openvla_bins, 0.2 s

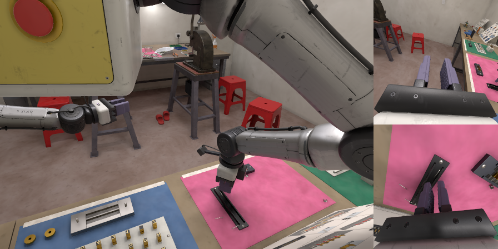R 126 196 668, -4 86 51, 43 -45 78, 12. L -230 -70 761, 77 -30 56, 64 41 -65, 24. Base. Camera 554, 3 -86 -51

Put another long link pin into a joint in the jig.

116 142 108 128 103 113 32 128 128 128 128 128 128 64 128 128 128
